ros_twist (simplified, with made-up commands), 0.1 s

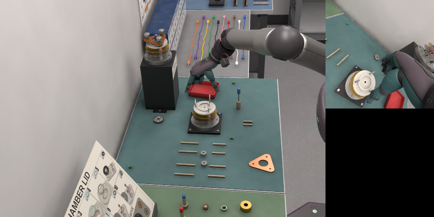R 581 -52 173, 0 0 -100, 99 16 0, 71, tips 15 -12 123, 15 105 124, 6 43 74, -10 41 66, -21 39 60. Base. Camera 308 1378 1180, 23 -77 -60, -97 -23 -8

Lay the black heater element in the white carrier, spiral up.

twist: {linear: {x: 0.112, y: 0.005, z: -0.010}, angular: {x: -0.17, y: -0.01, z: -0.10}}
gripper: {position: 0.065}
thumb: {thumb_x: 0.003, thumb_y: 0.026, thumb_z: 0.002}
index: {index_x: -0.001, index_y: -0.035, index_z: 0.005}
middle: {middle_x: 0.000, middle_y: 0.000, middle_z: 0.000}
ring: {ring_x: 0.000, ring_y: 0.000, ring_z: 0.000}
little: {little_x: 0.000, little_y: 0.000, little_z: 0.000}
cmd_vel: {linear: {x: 0.000, y: 0.000}, angular: {z: 0.00}}
